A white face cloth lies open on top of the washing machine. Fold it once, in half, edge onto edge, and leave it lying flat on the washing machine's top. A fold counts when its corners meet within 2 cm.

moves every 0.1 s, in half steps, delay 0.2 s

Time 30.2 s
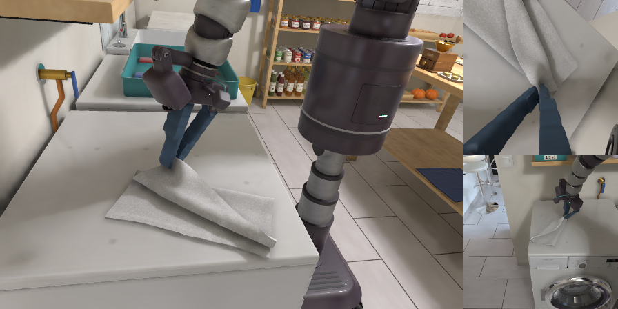C531 R474585381474596490435475428004e525466415

R457482448526474511500
R458494449525474514500
R459506451523474518500
R473508469516480514500
R487500488
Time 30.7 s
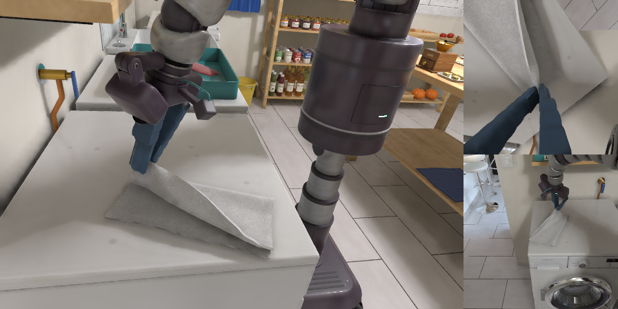C531 R464582367469595506455491411004e529477393

hold
hold
hold
hold
hold
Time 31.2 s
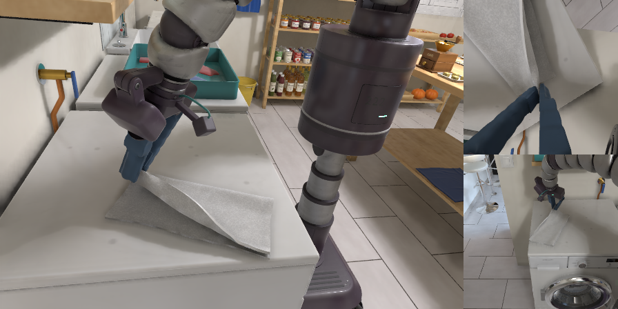C531 R462582365465593507459491409004e530479391

R498494505
hold
hold
hold
hold
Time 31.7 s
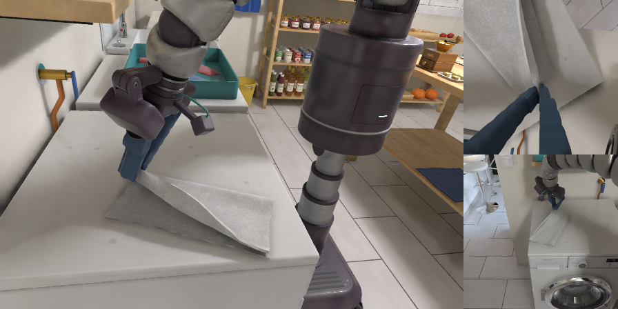C531 R461582365465593507459491409004e530479391

R488516486509488504500
R477538469517478507500
R480558470519476506500
R487560484513478503500
R495536496505484502500
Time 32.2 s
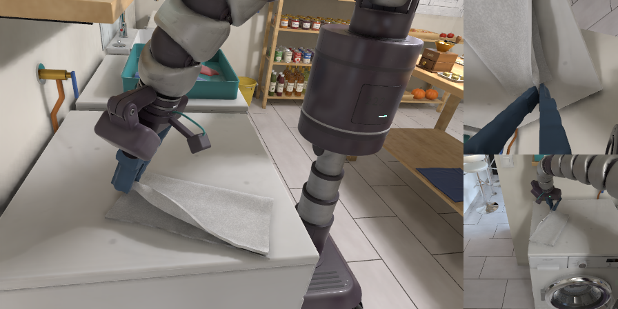C531 R458589360463592513470501405004e530495385

R499510498
hold
hold
hold
R501496502
